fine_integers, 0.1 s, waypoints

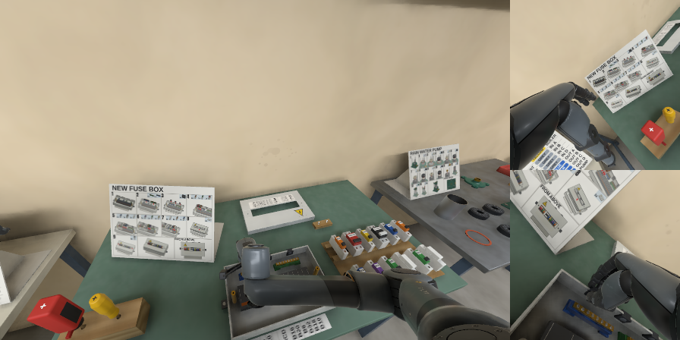R 467 -64 891, 0 0 -100, 100 0 0, 7, tips 17 35 124, 25 58 125, 6 59 124, -14 43 56. L 430 465 1224, 0 0 -100, -97 26 0, 96, tips 17 13 122, 29 -106 123, 6 -107 125, -18 -107 121. Base. Head -14 34. Camera 135 -22 1527, 80 -20 -56, -25 -97 0
46658,-6442,89107,-22201,-22218,-90,663,1695,3537,12353,2452,5846,12482,560,5853,12448,-1357,4290,5632,42981,46539,122358,-19137,24904,16,9600,1693,1269,12195,2906,-10604,12347,560,-10697,12458,-1799,-10698,12101,0,0,0,-2505,5991

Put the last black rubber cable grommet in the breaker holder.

46833,-6485,88320,-22080,-22292,8,0,2200,6602,10941,2358,4108,11784,560,4403,11742,-1341,4246,5669,43089,46534,122269,-19105,24894,-12,9600,1683,1263,12196,2906,-10597,12349,560,-10689,12459,-1799,-10703,12099,5,-1,-3,-2528,5864
